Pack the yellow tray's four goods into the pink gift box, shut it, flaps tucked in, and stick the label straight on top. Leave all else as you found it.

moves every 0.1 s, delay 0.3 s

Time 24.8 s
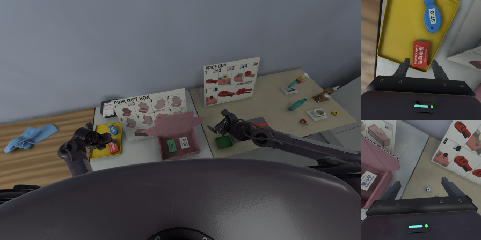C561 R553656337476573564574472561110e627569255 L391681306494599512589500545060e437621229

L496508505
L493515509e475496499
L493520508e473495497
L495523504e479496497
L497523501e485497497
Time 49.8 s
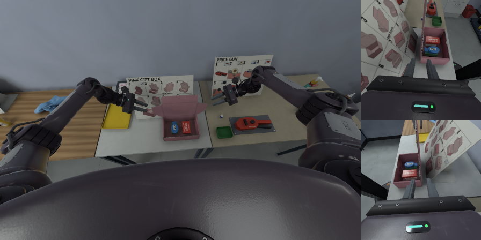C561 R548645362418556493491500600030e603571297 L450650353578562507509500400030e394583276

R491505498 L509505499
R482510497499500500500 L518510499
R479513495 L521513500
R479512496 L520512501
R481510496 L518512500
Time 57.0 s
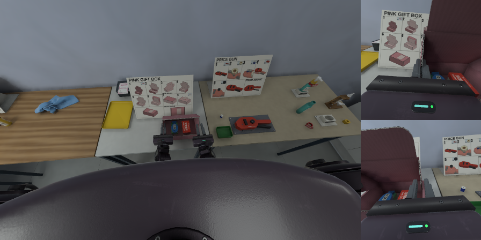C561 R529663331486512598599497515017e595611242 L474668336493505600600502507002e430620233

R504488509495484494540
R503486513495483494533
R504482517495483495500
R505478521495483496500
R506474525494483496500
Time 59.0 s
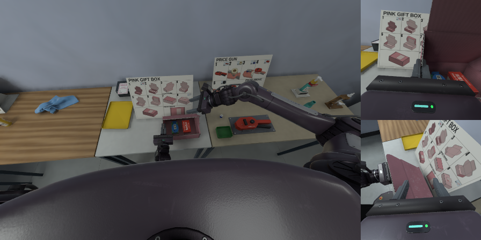C561 R508635346429569516516494599064e611577285 L474668336493505600600502507002e429620233

R479502489497488494500
R487507484498492496500
R495513480
R499517479
R502521484500500500500
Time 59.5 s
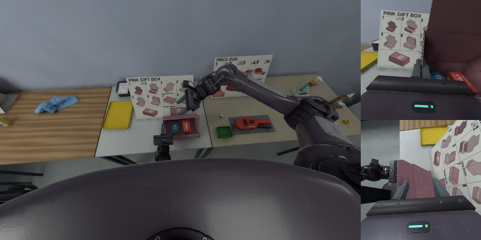C561 R496635342435576495492500600064e599578297 L474668336494505600600502506002e430620232

R502526489
R502529497
R501529504
R501524508
R500517508
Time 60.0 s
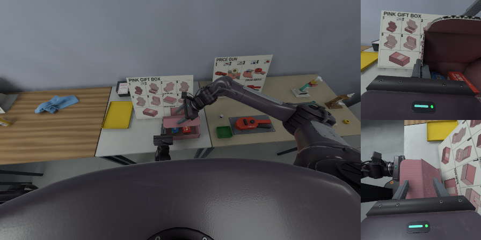C561 R496647335436576493490501600065e598583295 L474668336493505600600502506002e430620233

R500509505
hold
hold
R500502500501501499497
R500502500501500499497
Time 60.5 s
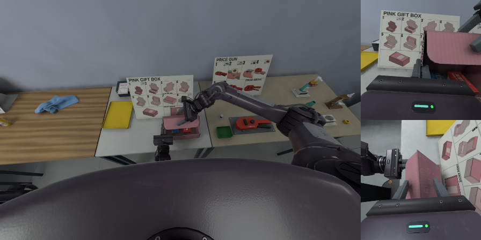C561 R496654337436576493490501600065e596585295 L474668336493505600600503506002e430620233

R500501500501500500500
R500501501501501500497
R500501501501501500497
hold
R500500501501500500497
hold
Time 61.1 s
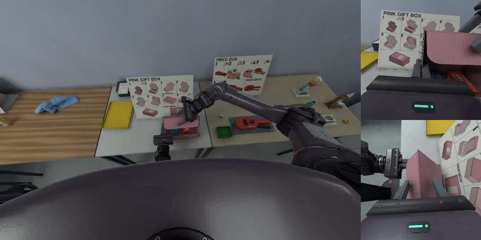C561 R496655337436577493490501600059e596585295 L474668336493505600600503507002e430620233

R500500502501501500497
hold
R500499502501501500497
hold
R500499502501500500497
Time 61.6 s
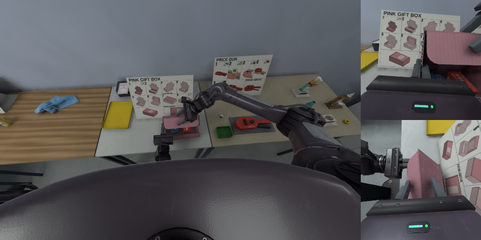C561 R496655337436576493490501600055e596585295 L474668336493506600600503507002e430620233

hold
R500500501501501500497
hold
R500499500500501499497
hold
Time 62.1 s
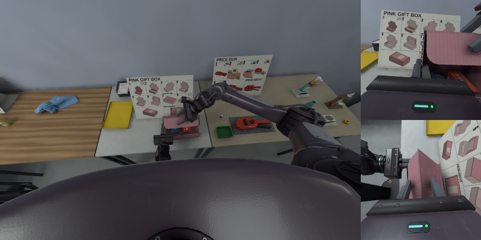C561 R496655337436576493490501599050e596585295 L474668336493506600600503507002e430620233

R500500500500500500497
hold
R500500499501500500497
hold
R500500499500500500497
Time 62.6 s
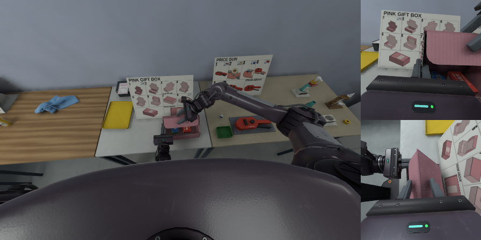C561 R496655337436577493490501600046e596585295 L474668336493506600600503507002e430620233

hold
hold
L499500498500501499515
hold
hold
hold
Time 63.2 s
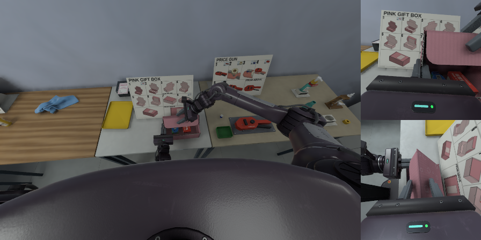C561 R496655337436576494490500600044e596585295 L474668336493505600600503507002e430620233

hold
L501499500500500500500
L501499492
L500497477
L499496464499500498500
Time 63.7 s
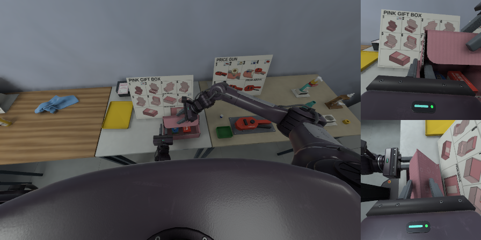C561 R496655337436576494490500600044e596585295 L474668336494506600600502506017e430620233

L497496459499500496500
R500502497502500499500e502498501 L490493466499500492500e484492473
R501506495507499500500 L478490480499501487500
R501511492511499501500 L468486493499501483500
R502515490515499501500 L463483503499501482500
